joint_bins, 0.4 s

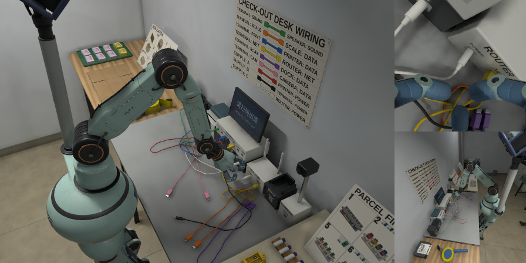R joints 13 40 122 2 -23 61, 530 -135 81, 57 -16 -81, 15 -95 29, 21, tips 0 -19 133, 16 9 133, -16 9 132. Torso joints 322. Base. Camera -78 -919 1112, 36 68 -63, 88 -47 0

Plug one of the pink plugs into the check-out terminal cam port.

110 111 136 240 135 72 43 128 128 128 128 128 128 128 128 128 128 128 128 128
